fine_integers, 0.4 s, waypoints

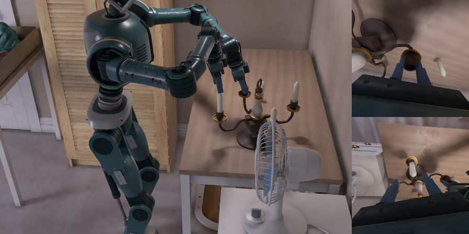R 422 -107 1111, 17 3 -99, -21 98 0, 64. L 542 97 982, 34 -1 -94, 2 100 0, 30. Base. Camera 398 -1610 1940, -8 84 -54, 100 7 -3
42224,-10716,111069,-3151,29562,251,6352,54151,9661,98215,307,27932,-109,2953,0,0,0

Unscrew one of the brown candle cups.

42173,-10713,111048,-3163,29560,256,6352,54230,9828,98183,-2137,27858,315,2635,11,7,-1
